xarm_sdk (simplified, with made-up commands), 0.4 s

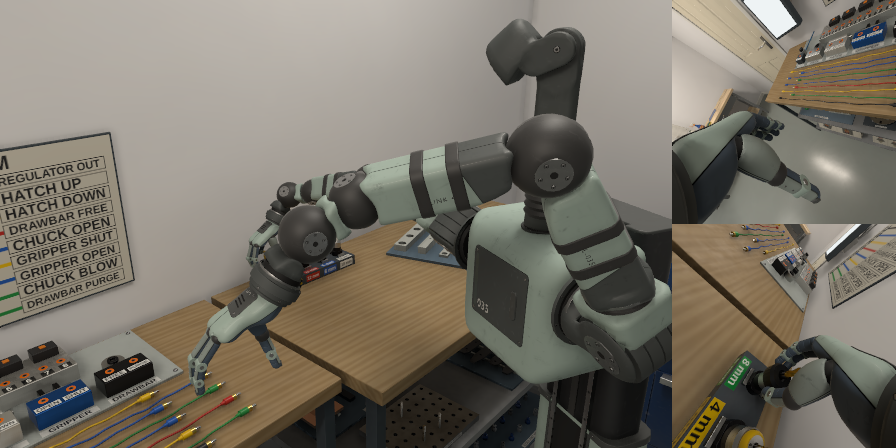R 377 -703 944, -1 0 -100, 96 27 -1, 32, tips 13 16 104, 20 60 105, 6 61 105, -8 34 55. L 570 72 1155, 0 0 -100, -100 0 0, 81, tips 13 10 103, 18 -89 104, 3 -89 105, -11 -90 102. Base. Camera 644 696 1579, -30 -89 -35, -94 33 -3
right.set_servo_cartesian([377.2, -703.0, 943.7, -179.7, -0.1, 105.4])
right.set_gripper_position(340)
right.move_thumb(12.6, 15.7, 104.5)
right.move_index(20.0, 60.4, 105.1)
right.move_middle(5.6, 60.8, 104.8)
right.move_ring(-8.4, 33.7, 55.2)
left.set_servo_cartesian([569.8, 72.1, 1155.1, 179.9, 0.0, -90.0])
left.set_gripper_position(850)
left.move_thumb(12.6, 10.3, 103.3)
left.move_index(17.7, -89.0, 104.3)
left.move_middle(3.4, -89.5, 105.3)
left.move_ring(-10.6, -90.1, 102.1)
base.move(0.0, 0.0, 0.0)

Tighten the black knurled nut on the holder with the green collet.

right.set_servo_cartesian([376.6, -702.4, 944.0, -179.5, -0.3, 89.1])
right.set_gripper_position(116)
right.move_thumb(15.7, 45.8, 94.7)
right.move_index(18.0, 45.0, 101.3)
right.move_middle(4.9, 46.4, 100.1)
right.move_ring(-8.4, 33.7, 52.3)
left.set_servo_cartesian([570.1, 72.2, 1155.0, 179.9, 0.0, -90.0])
base.move(-0.1, -0.1, 0.0)
